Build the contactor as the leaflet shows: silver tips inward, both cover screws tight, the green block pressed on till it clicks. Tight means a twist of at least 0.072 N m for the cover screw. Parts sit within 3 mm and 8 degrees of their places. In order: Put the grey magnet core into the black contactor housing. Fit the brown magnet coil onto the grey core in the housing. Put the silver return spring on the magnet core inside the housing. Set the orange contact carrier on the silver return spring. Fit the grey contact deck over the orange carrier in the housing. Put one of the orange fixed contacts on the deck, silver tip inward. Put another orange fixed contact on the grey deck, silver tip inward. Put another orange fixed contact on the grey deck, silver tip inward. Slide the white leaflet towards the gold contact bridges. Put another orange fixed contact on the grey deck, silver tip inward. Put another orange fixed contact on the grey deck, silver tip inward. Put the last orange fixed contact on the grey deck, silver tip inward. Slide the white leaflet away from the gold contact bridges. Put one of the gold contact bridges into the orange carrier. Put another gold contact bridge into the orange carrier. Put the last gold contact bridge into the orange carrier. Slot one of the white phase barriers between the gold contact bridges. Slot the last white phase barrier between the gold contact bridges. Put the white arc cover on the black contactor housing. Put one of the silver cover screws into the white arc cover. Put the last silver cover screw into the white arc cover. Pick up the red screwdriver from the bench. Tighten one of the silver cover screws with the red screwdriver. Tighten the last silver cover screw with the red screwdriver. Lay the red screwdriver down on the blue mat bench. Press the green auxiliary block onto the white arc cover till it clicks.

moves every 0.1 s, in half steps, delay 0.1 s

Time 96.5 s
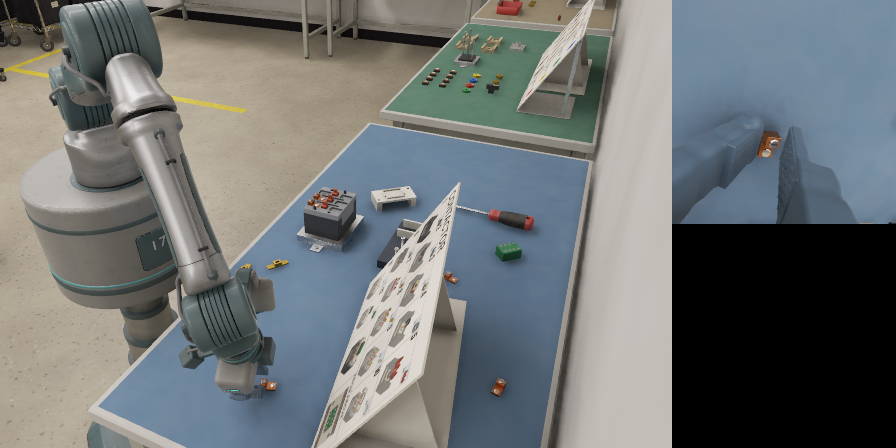C535 R464677397504591541510459591019e426551429

R503512510
R501518510
R499518508
R499512506
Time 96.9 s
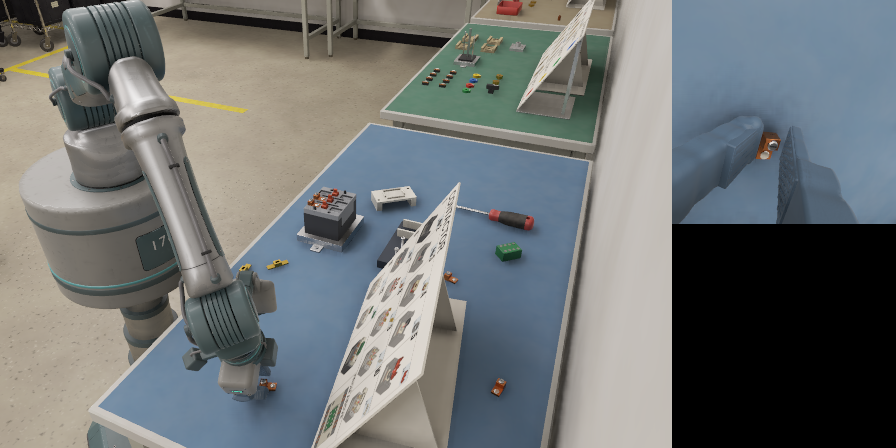C535 R465679398504591541508459591019e427552429

R498508504
R500506504
R500504504
hold
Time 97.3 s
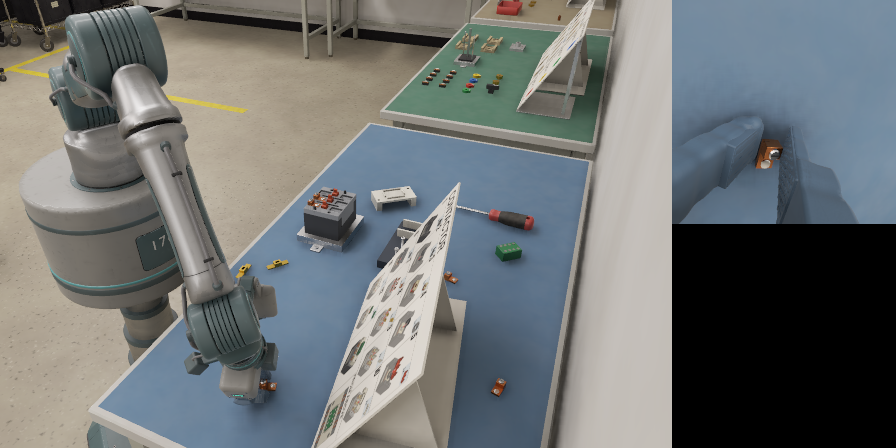C535 R465682399504591541508459591019e427553428

hold
R500500504
R500498504502500500491
hold
R500498502
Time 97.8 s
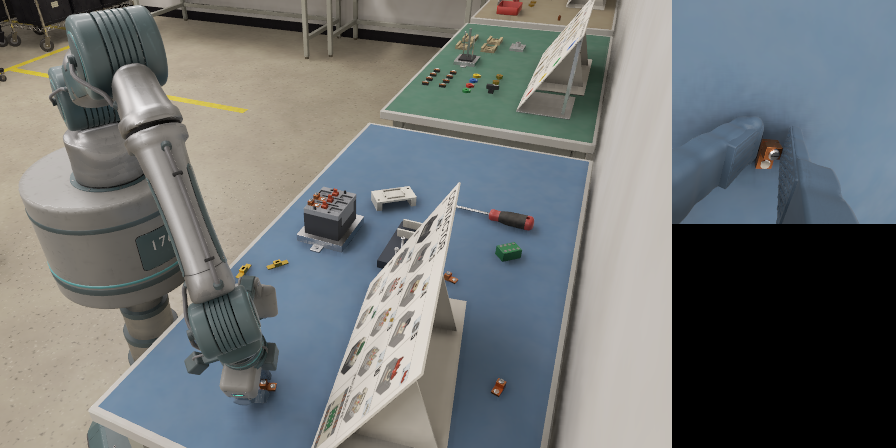C535 R465682399504591540509459591019e427553428

R500498502500500500495
hold
hold
hold
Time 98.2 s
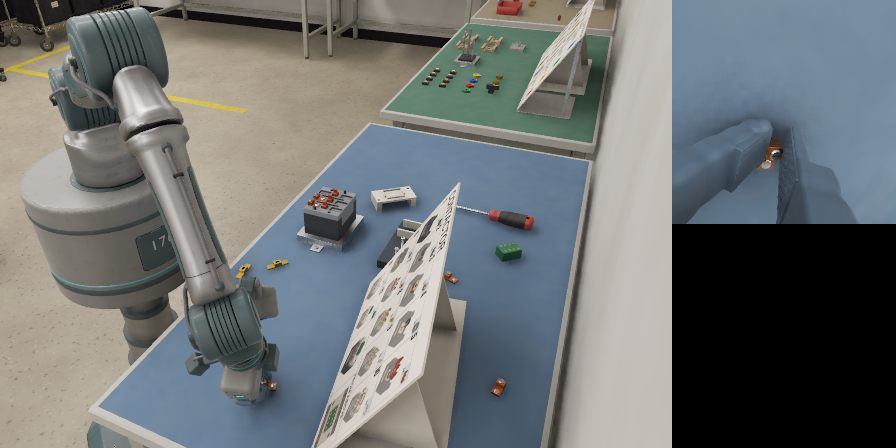C535 R465682399504591541509459591012e427554428

hold
R501482514498492500500
R507468527498480498500
R514464553498460498500
R521470573500442500500
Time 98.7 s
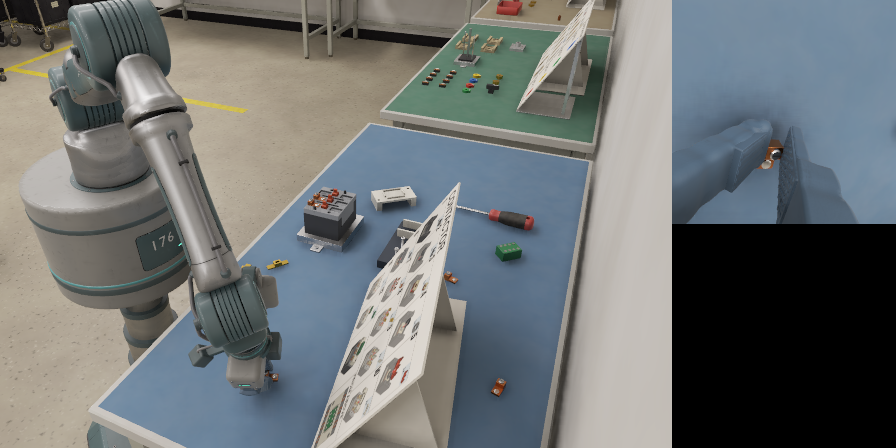C535 R466678402501592540500460592012e428551430

R524472585500432502500
R525472587500430502500
R524472588500428500500
R526472587500428500500
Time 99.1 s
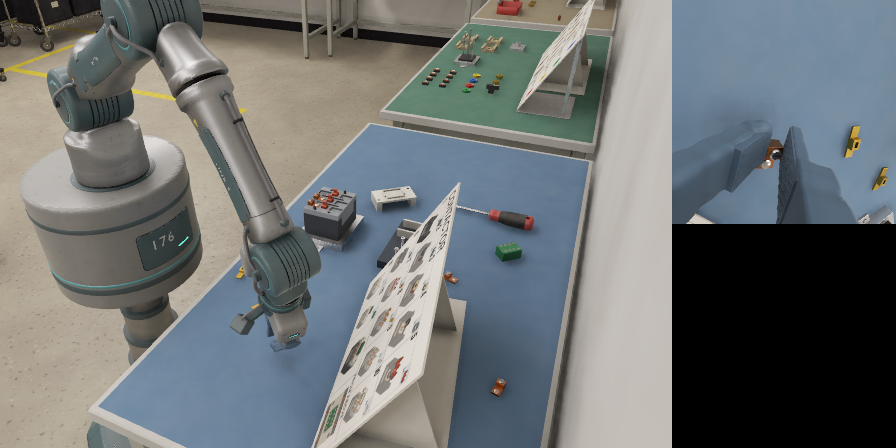C535 R471673419482592536458460582012e437545441

R527470588500428500500
R526470587500430500500
R528472585500430500500
R527474585500430500500
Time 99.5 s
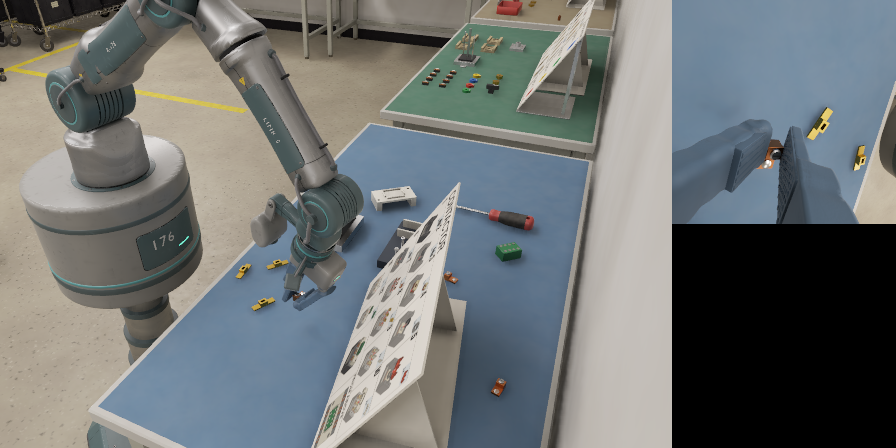C535 R476668436468592522423461551012e444538456

R529472585500428500500
R529472583500428500500
R529472583502430499500
R528472585502430500500
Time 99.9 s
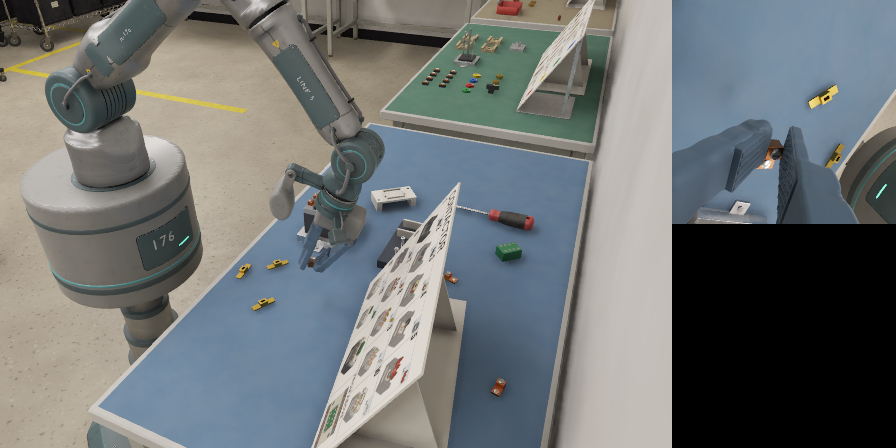C535 R482663453461592504408461507012e449532473

R529472584502430498500
R529472584500430498500
R529472583500430498500
R530472584500430500500
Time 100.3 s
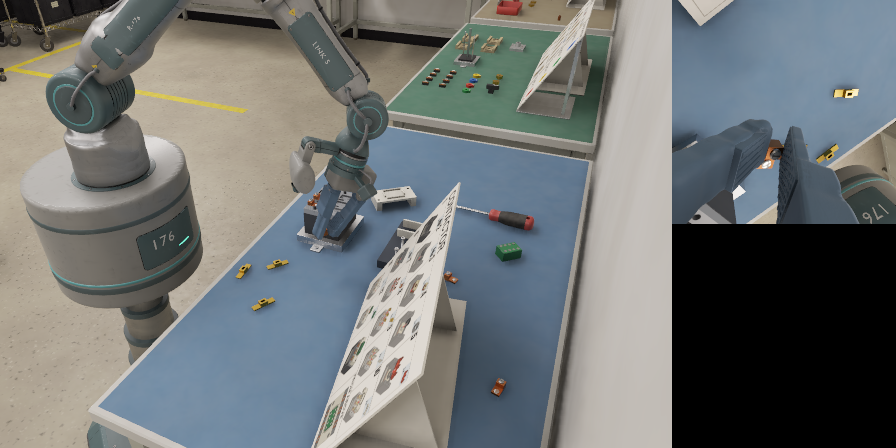C535 R489658470464592485416461462012e450527490

R533472583503430499500
R530474582503430500500
R527488574501436499500
R522508563502446499500
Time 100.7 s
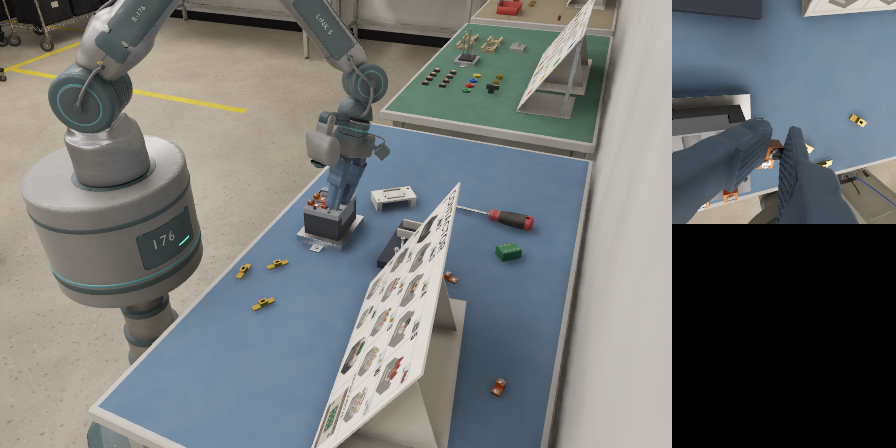C535 R495653487475592471445462426012e448523504

R513530537502468499500
R504542516502488499500
R498530501
R497510499
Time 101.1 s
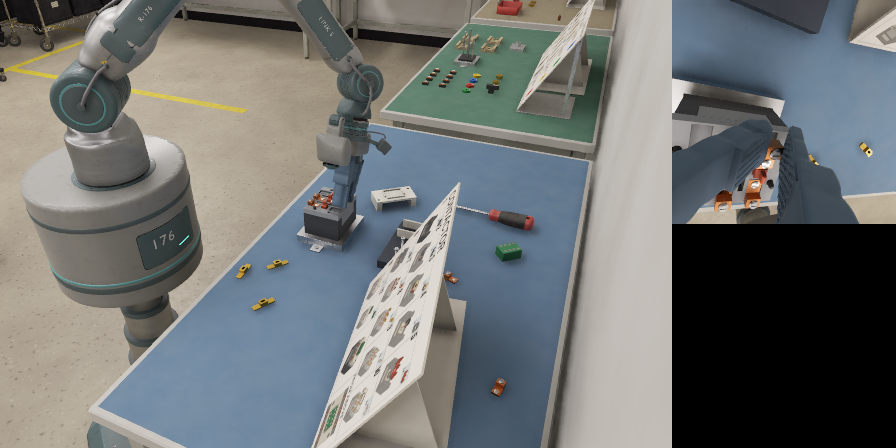C535 R498659493482593467461462416012e449525511

hold
hold
hold
hold
R497498499
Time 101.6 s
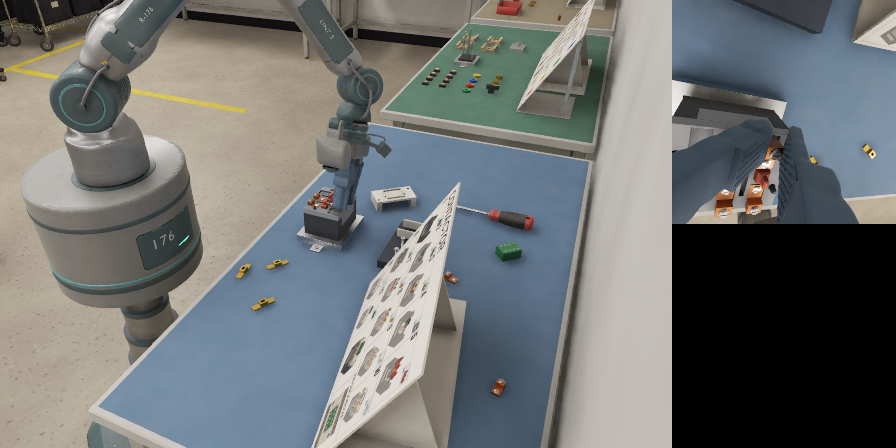C535 R498660493482593467460463416012e450526511

R496498497
R494498496500498500500
hold
hold
hold
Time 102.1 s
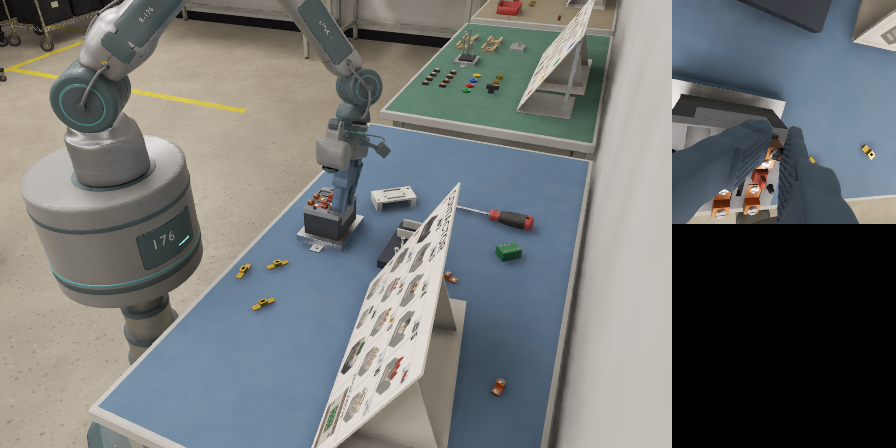C535 R498660493482593467461463416012e450525511

R499498498497500499500
R496502497
R496504497496500497500
R496506497
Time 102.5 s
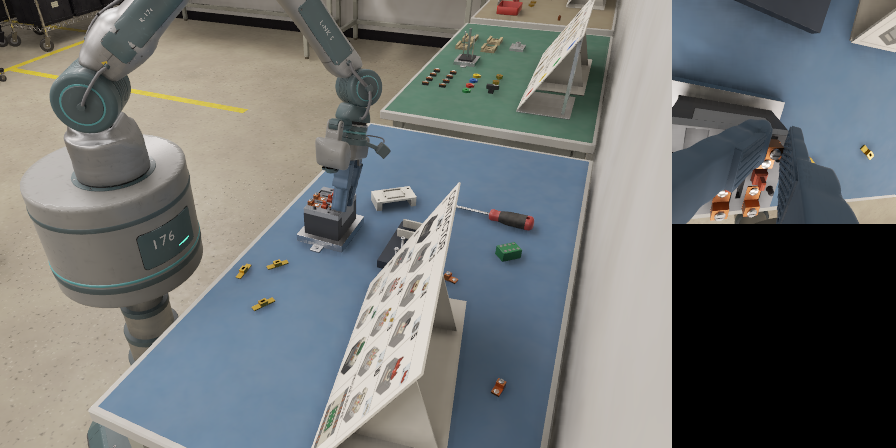C535 R498660493482592466461462416012e450526511

R497504499
R497506499
R497504499
hold
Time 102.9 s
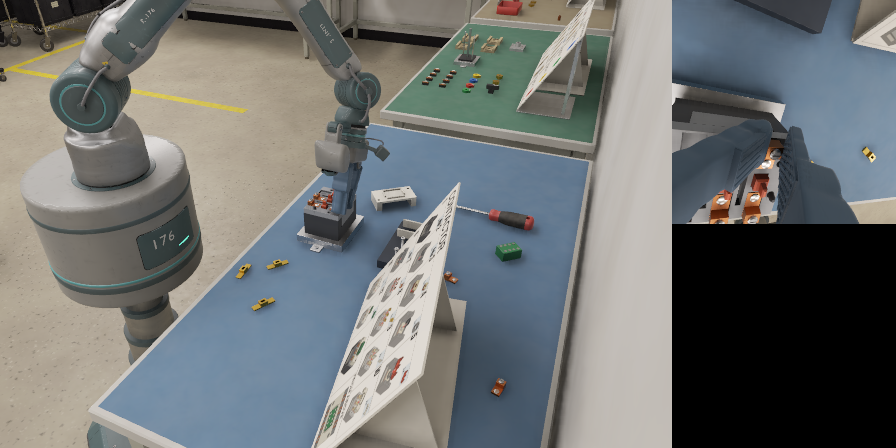C535 R498662492483592465461461417012e451526511

hold
R497496499500500500515
R497494499500500500504
hold
R498496501
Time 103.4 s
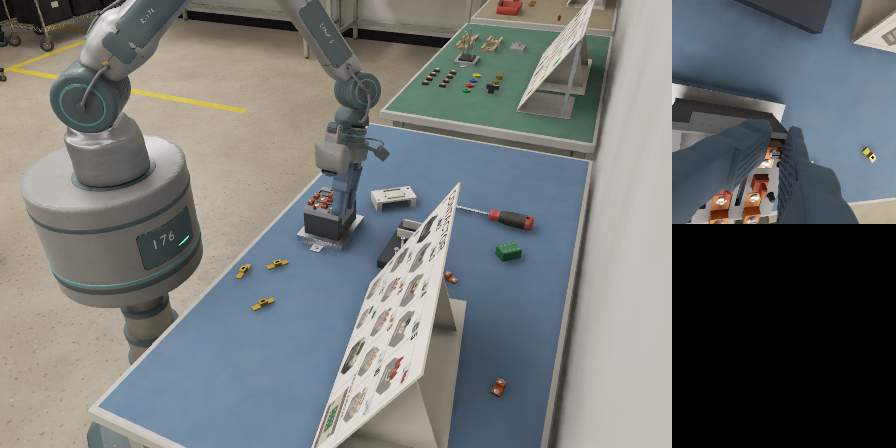C535 R498662492483592465461461417015e451526511

hold
hold
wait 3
R497490499
R497482499
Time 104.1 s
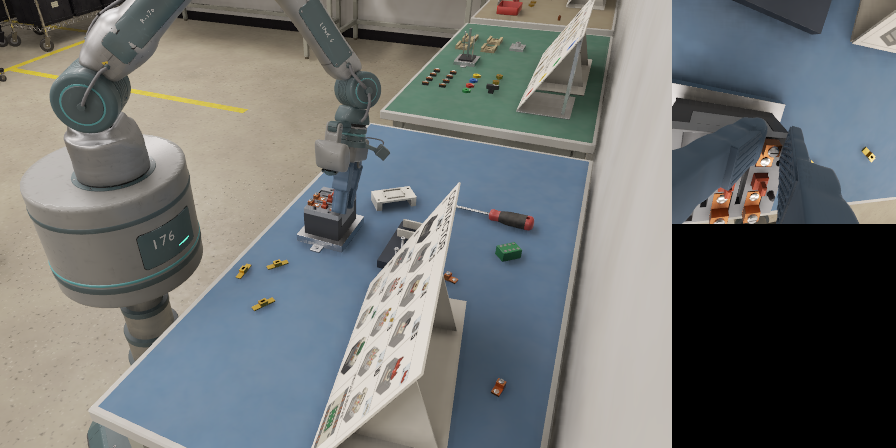C535 R498661492483592465461462417016e451526511

R497470499
R497464495
R504464471
R511472444
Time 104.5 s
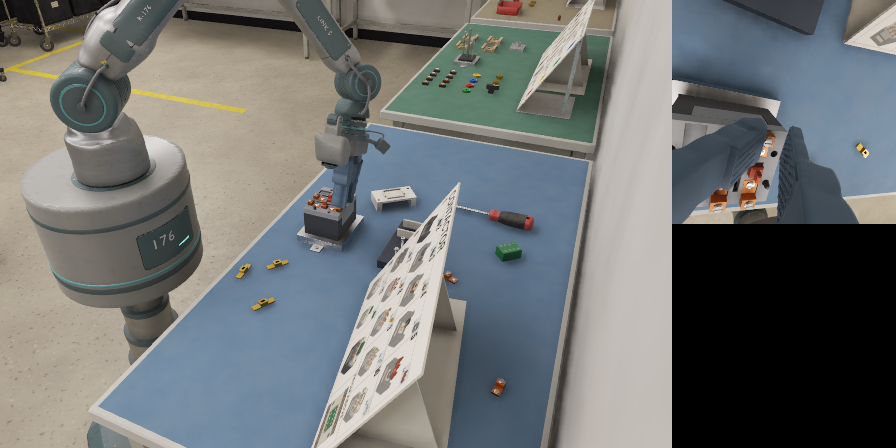C535 R498657492483592465461462416016e448524511

R520490411
R525508393
R526518386
R523516394
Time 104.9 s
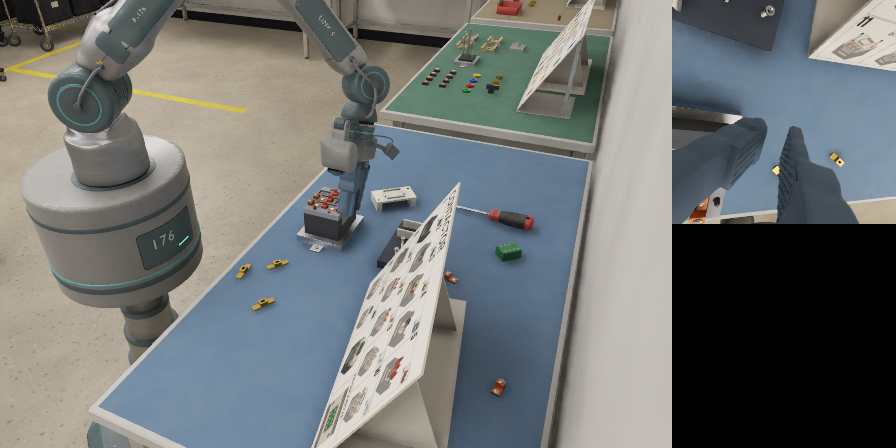C535 R502655477483592466460462416016e449524502

R518512416
R510508442
R506502471
hold
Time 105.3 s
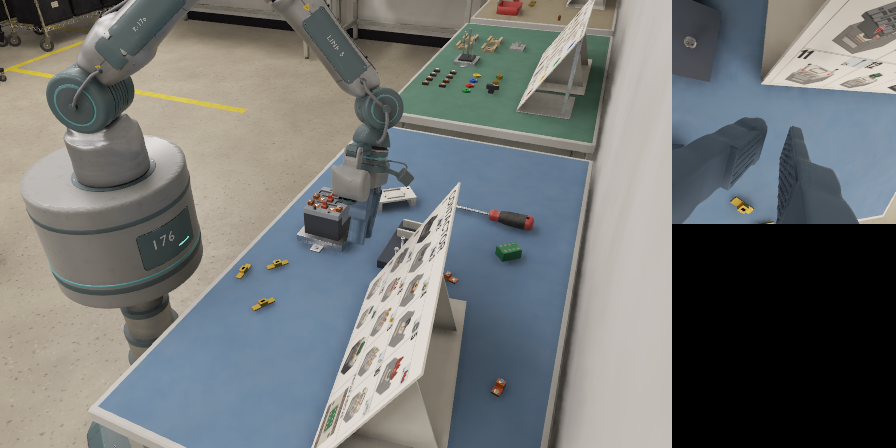C535 R506658460483593466461462416016e453529493

hold
hold
R497496499
R497486499e504492498
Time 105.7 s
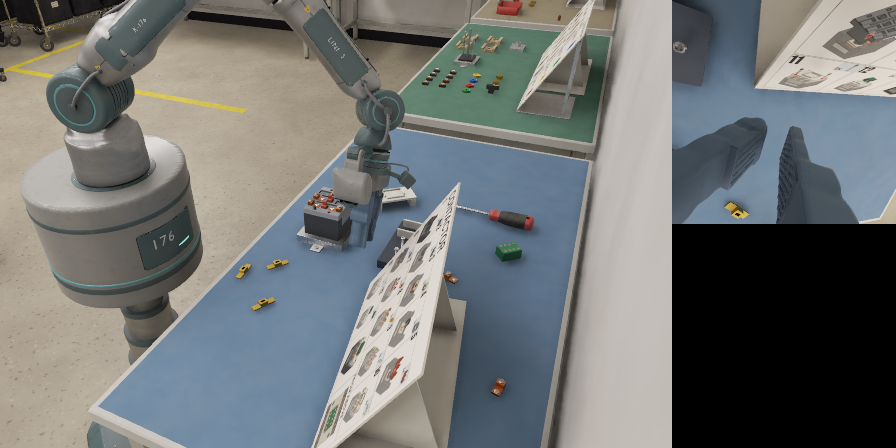C535 R507658458483592466461462416016e453529492

R497472499e504480500
R497458499e504466498
R496450500e502460499
R496442500e500454500
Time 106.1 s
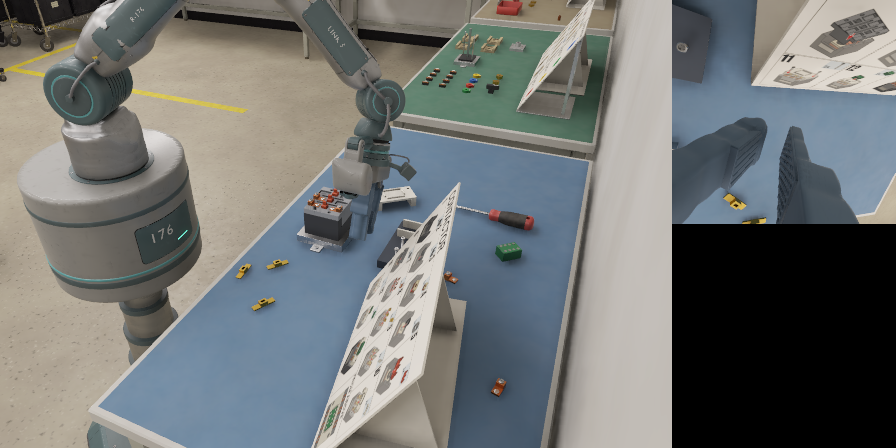C535 R507652458483592466461462416016e453525492

R496444500e500456500
R497454499e504462498
R497458499e506464499
R497456499e506462499
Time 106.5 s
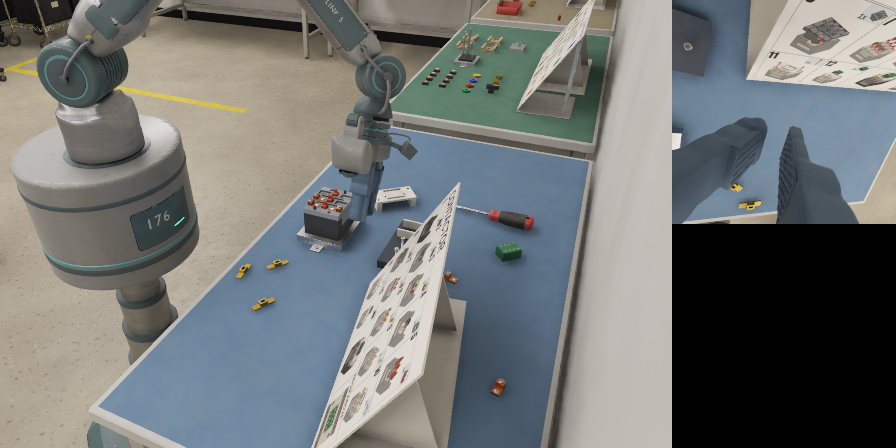C535 R507642458483592466461462416016e452515492

R497452499e504460500
R496454500e504460498
R497454499e504462500
R497456499e504462500
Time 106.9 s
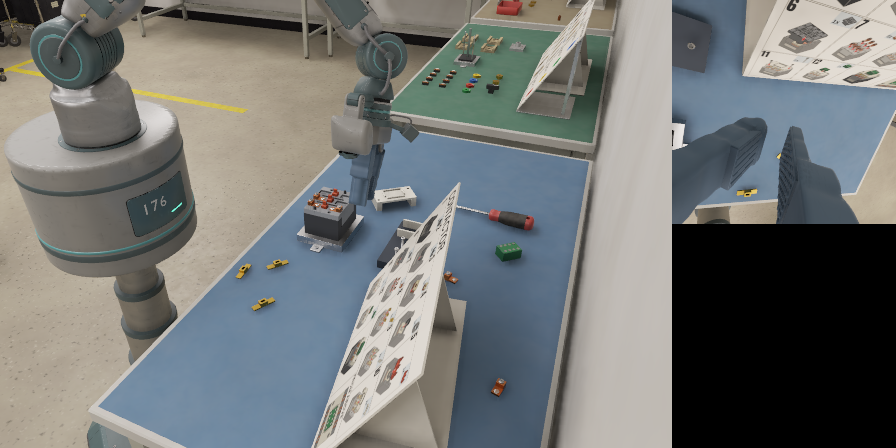C535 R507634458483592466461462416016e452506492

R497454499e504462500
R496454500e504462500
R496456500e504462500
R496458500e506464499
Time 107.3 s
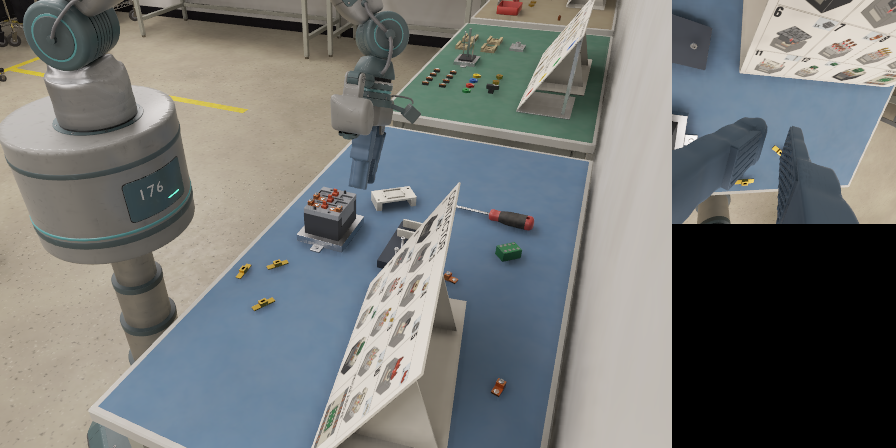C535 R507625458483592466461462416016e452497492

R497462499e508466498
R497472499e510474498
hold
hold
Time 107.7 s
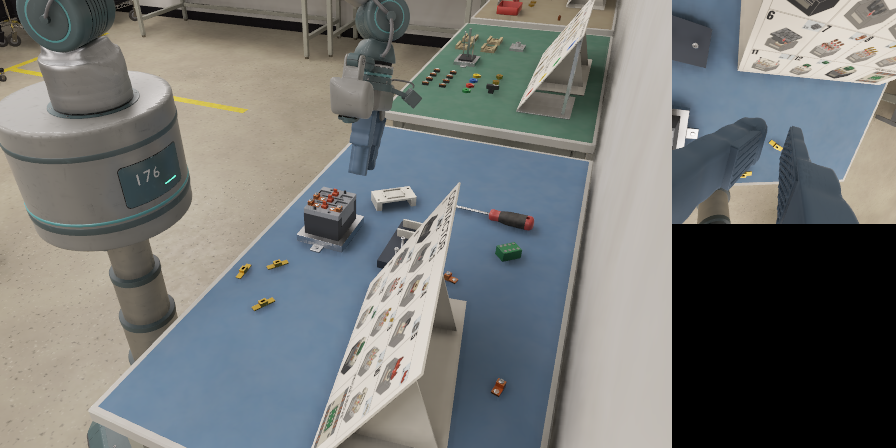C535 R507618458483592466461462416016e453490492

hold
hold
hold
hold
B504498500
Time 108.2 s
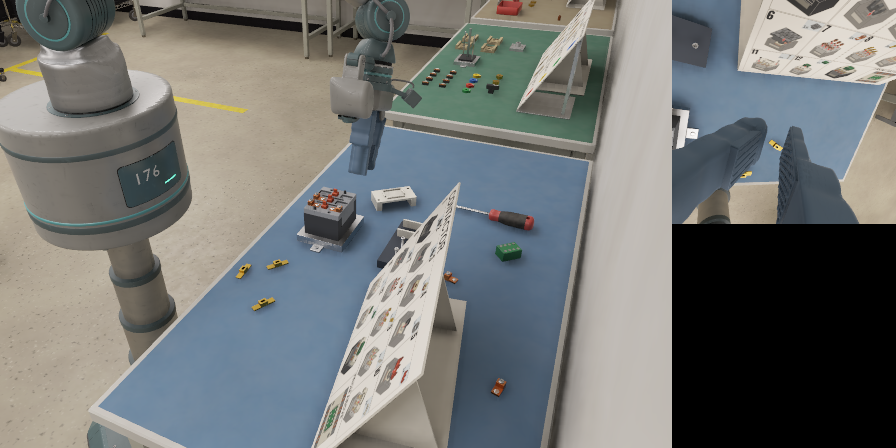C535 R507618458483592466461462416016e453489492

B514492500
B528484500
B540478500
B547474500
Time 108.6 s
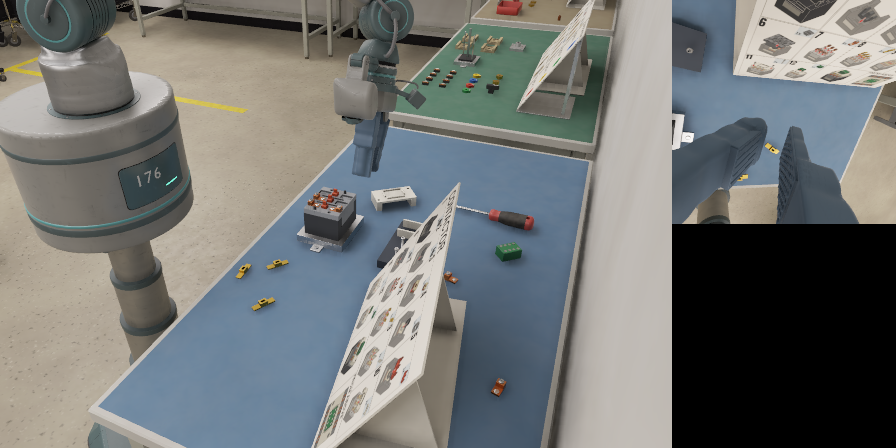C535 R508618455483592465461461417016e456490487

B547474500
B541477500
B529484500
B515492500
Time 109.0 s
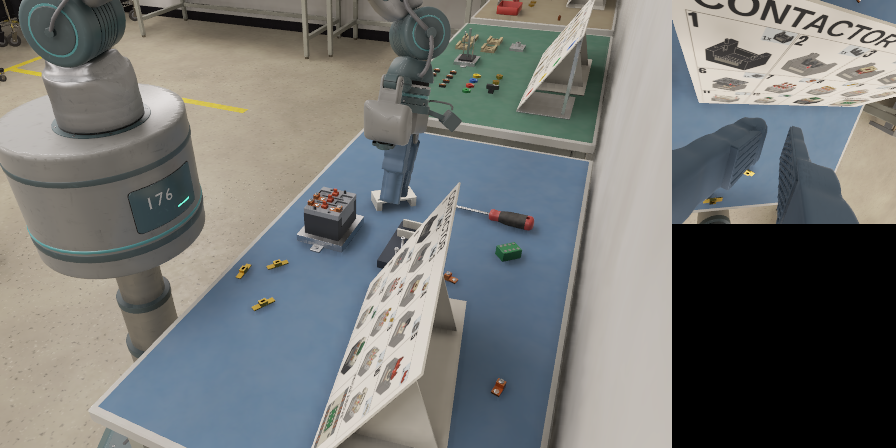C535 R520619433483592466461462416016e465489469

hold
hold
hold
hold
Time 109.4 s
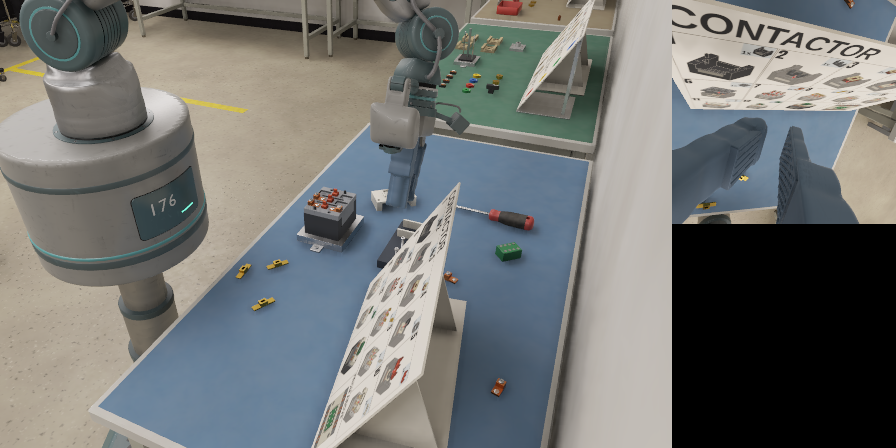C535 R521618431483592466461462416016e467489465

hold
hold
hold
R497472499
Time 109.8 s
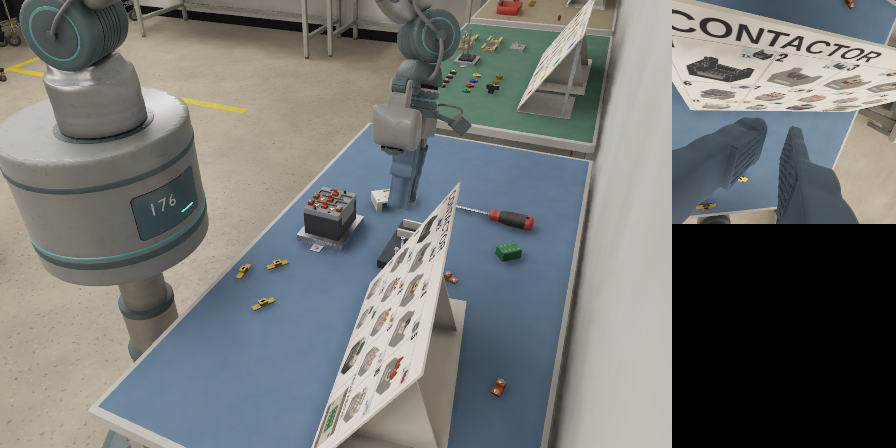C535 R522618430483592466461462416016e468489465

R497450495500502500500
R500438480498516501500
R500446467498534501534
R505464457496552502500
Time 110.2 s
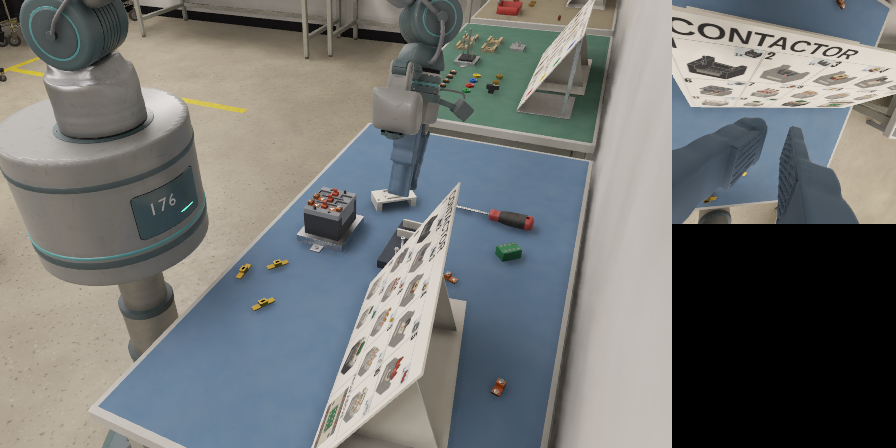C535 R522612430483592466460462417016e465486465

R505482455498564504500
R504494452496568505500
R504498449496568504500
R501500447496568505500
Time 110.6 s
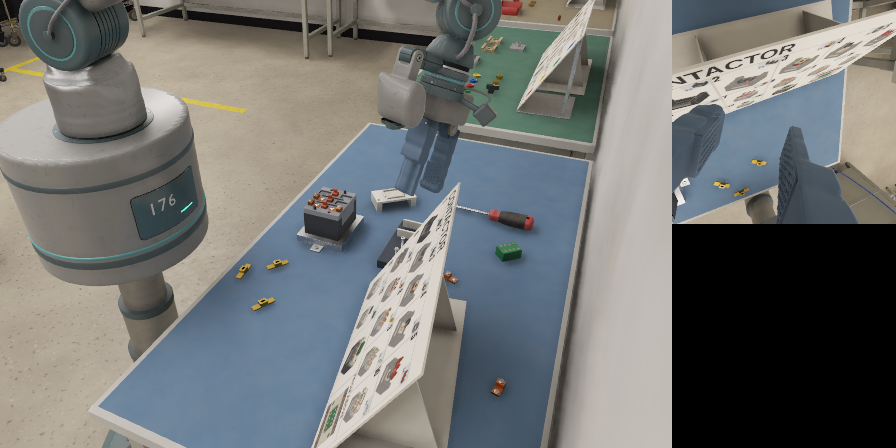C535 R523606420467591474429459443050e469493458

R502500447497570505500
R505500447499570506500
R508500450498568506500
R507502452499566504500
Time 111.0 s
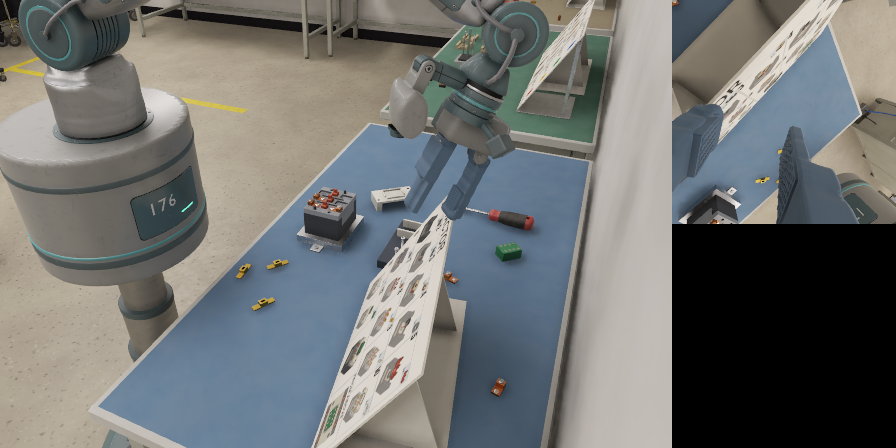C535 R525606410455589492413454484050e474506447

R505504456500560504500
R502510468502544502500
R501516482500528502500
R499510494
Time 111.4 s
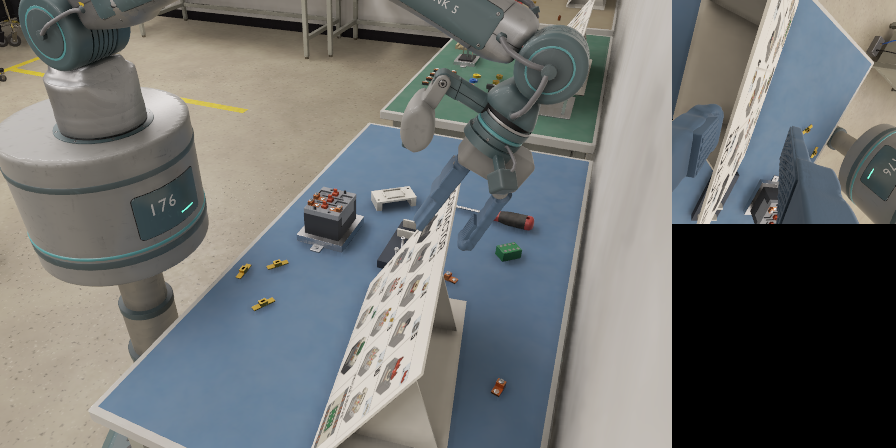C535 R527607401453587511415452520050e477520436

R498504499500504500500
hold
R496498501
hold
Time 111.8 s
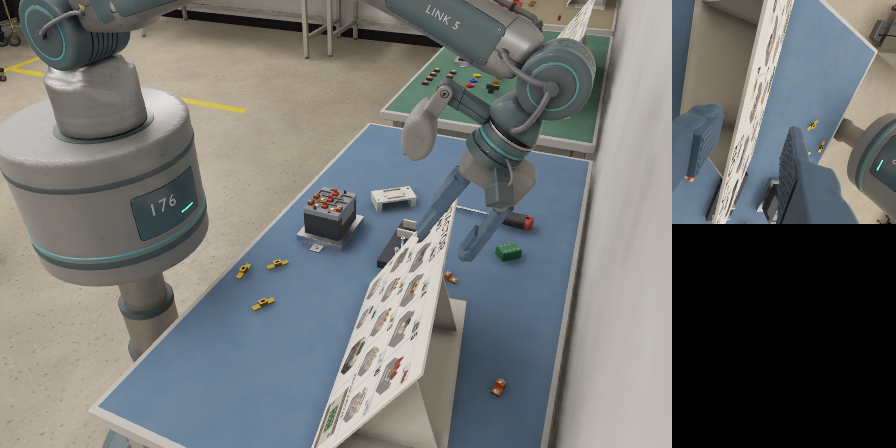C535 R527609400453587514416451525050e477523434

R499508502
R502528501
R504548501501498502500
R504558499
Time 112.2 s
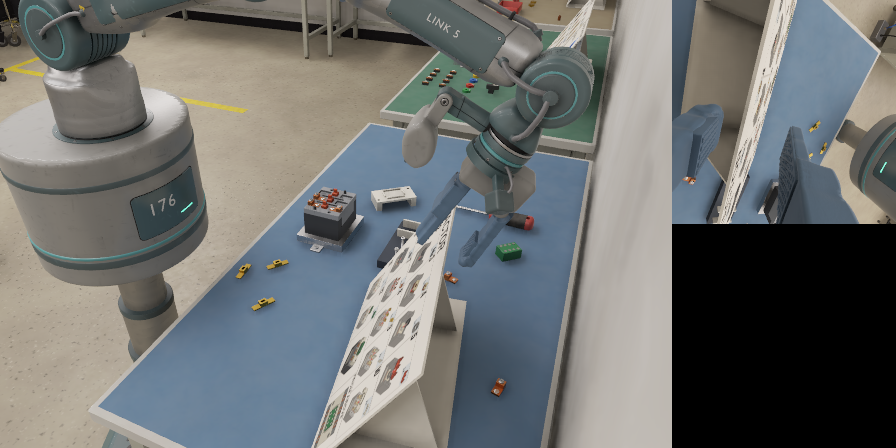C535 R528613400453587514416451525050e478524434

R502554499
R500542500
R498532501
R498526501500500500500
